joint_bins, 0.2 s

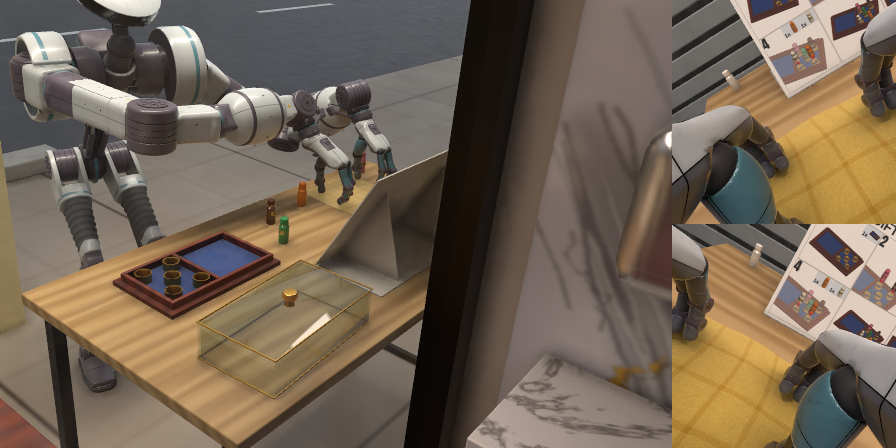R joints 125 -13 -93 90 51 -83 93, 599 432 32, -2 7 -100, 97 25 0, 61, tips 22 18 153, 30 99 155, 6 99 154. L joints 22 53 39 121 56 -88 19, 557 593 31, 2 -7 -100, -97 -25 0, 62, tips 22 -17 153, 30 -99 155, 6 -99 154. Torso joints 281. Camera 2057 -652 803, -72 54 -43, 57 82 7

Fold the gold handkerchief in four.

128 128 128 128 128 128 128 131 128 128 128 128 128 128 128 128 128 128 128 128 128 128 128 128 133 128 128 128 128 128 128 128 128 128 128
